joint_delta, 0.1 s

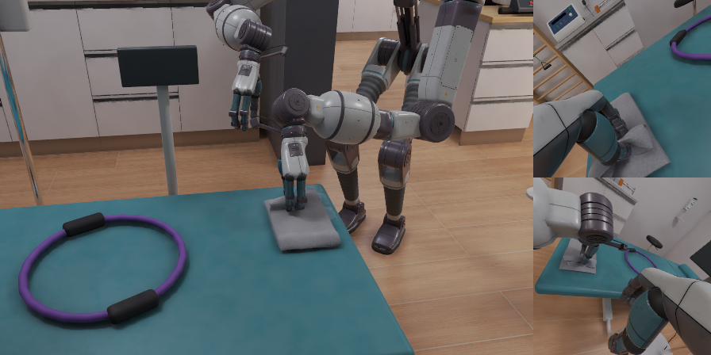R joints 49 62 -39 133 30 -65 45, 565 -224 158, 0 1 -100, 97 26 0, 70, tips 22 13 153, 30 103 155, 6 103 155. L joints 55 5 -38 94 -23 -100 77, 722 36 37, 2 3 -100, -69 -72 -4, 13, tips 22 -37 154, 30 -70 155, 6 -70 155. Torso joints 304. Camera 1599 565 688, -72 -50 -49, -58 82 1

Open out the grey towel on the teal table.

R500500500500500500500501i500500500m500500500 L501501501499501501499487t500498499i500502499m500506499
